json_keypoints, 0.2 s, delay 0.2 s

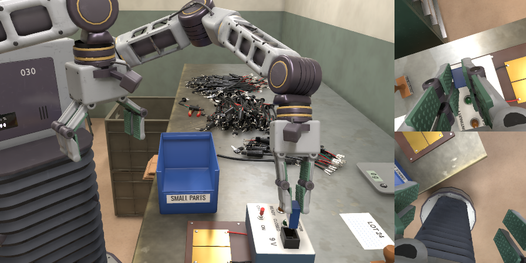R 507 21 266, 0 0 -100, 0 -100 0, 112. L 753 255 160, 29 -29 -91, -71 -70 0, 17. Camera 1010 -239 521, -66 64 -39, 69 72 0
{"right": {"points": [507.4, 20.7, 385.7, 507.3, 86.5, 265.7, 507.2, -45.4, 265.8]}, "left": {"points": [718.5, 289.8, 269.6, 740.4, 241.7, 160.3, 766.5, 267.4, 160.4]}}

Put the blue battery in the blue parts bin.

{"right": {"points": [506.9, 20.7, 386.0, 506.9, 86.7, 266.0, 506.8, -45.3, 266.0]}, "left": {"points": [707.0, 307.1, 293.4, 730.3, 263.7, 183.1, 750.2, 283.4, 183.1]}}
